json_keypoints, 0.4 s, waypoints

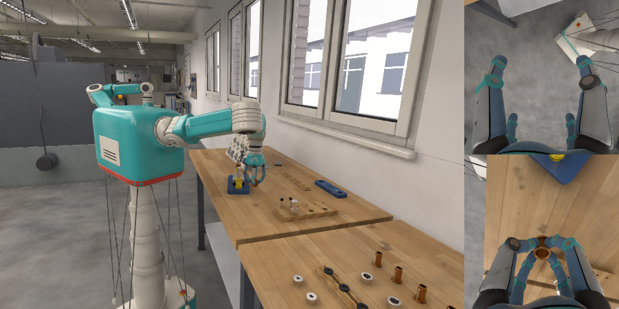R 306 -437 113, -1 0 -100, 55 -84 -1, 20, tips 0 -15 122, 16 0 122, 0 18 123, -17 0 123. L 290 401 278, 0 0 -100, 0 -100 0, 126, tips 0 73 123, 73 0 123, 0 -73 123, -73 0 123. Base. Camera -563 -1126 529, 70 66 -26, 69 -72 1
{"right": {"points": [306.7, -437.7, 233.2, 294.7, -420.7, 113.4, 316.4, -453.7, 113.1], "thumb": [0.0, -14.6, 122.5], "index": [15.7, 0.0, 122.4], "middle": [0.0, 18.3, 122.9], "ring": [-17.0, 0.0, 122.9]}, "left": {"points": [290.5, 401.1, 397.8, 290.4, 328.3, 277.6, 290.4, 474.4, 277.9], "thumb": [0.0, 72.7, 123.1], "index": [72.8, 0.0, 123.1], "middle": [0.0, -72.8, 123.1], "ring": [-72.8, 0.0, 123.1]}, "base": [0.0, 0.0, 0.000]}

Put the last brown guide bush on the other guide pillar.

{"right": {"points": [359.9, -313.2, 283.0, 350.5, -303.7, 163.1, 367.6, -321.9, 163.0], "thumb": [0.0, 5.4, 110.4], "index": [-12.4, 1.0, 103.4], "middle": [-1.0, -12.6, 101.9], "ring": [14.0, 1.0, 101.9]}, "left": {"points": [290.6, 401.4, 397.6, 290.5, 328.5, 277.5, 290.5, 474.6, 277.7]}, "base": [0.0, 0.0, -0.001]}
